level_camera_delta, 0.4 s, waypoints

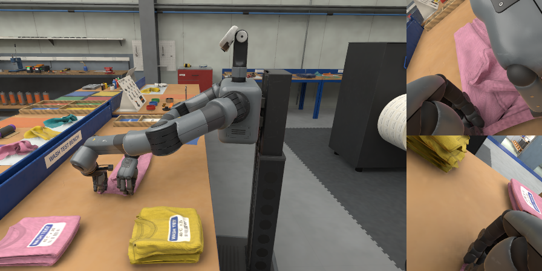R -302 588 914, 0 100 0, -23 0 -97, 0, tips 17 43 121, 24 58 125, 6 57 124, -13 52 121. L -426 588 918, 0 100 0, 15 0 -99, 0, tips 17 -45 120, 25 -58 124, 6 -56 124, -13 -53 121. Base. Camera 606, 0 35 94, 100 -1 0

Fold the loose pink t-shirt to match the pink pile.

R499491503500500500500t504524488i498481492m500490496r500500500 L500495502500500500500t503479489i499518493m500508496r500501500 B500500500
